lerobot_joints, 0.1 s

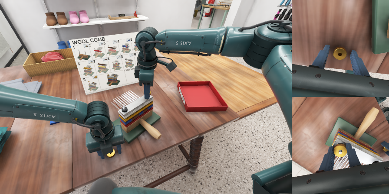R joints 102 32 -102 88 -79 85 165, 507 -145 152, -1 0 -100, -93 36 0, 28. L joints 100 16 -121 109 -89 60 92, 370 36 14, 0 0 -100, 4 -100 0, 51. Torso joints 329. Base. Camera 110 -23 488, 73 -21 -65, -28 -96 0
{"right_j1.pos": 102.3, "right_j2.pos": 31.8, "right_j3.pos": -102.0, "right_j4.pos": 87.6, "right_j5.pos": -79.1, "right_j6.pos": 85.4, "right_j7.pos": 165.4, "right_grip.pos": 26, "left_j1.pos": 100.3, "left_j2.pos": 15.7, "left_j3.pos": -121.2, "left_j4.pos": 108.5, "left_j5.pos": -88.9, "left_j6.pos": 60.1, "left_j7.pos": 91.9, "left_grip.pos": 46, "t1.pos": 328.9, "forward.pos": 0.0, "left.pos": 0.0, "turn_left.pos": 0.0}

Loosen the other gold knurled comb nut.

{"right_j1.pos": 101.8, "right_j2.pos": 31.9, "right_j3.pos": -101.2, "right_j4.pos": 87.7, "right_j5.pos": -80.1, "right_j6.pos": 85.6, "right_j7.pos": 153.6, "right_grip.pos": 0, "left_j1.pos": 101.0, "left_j2.pos": 15.9, "left_j3.pos": -120.7, "left_j4.pos": 108.9, "left_j5.pos": -88.2, "left_j6.pos": 60.6, "left_j7.pos": 91.7, "left_grip.pos": 46, "t1.pos": 328.9, "forward.pos": -0.1, "left.pos": 0.1, "turn_left.pos": 0.0}
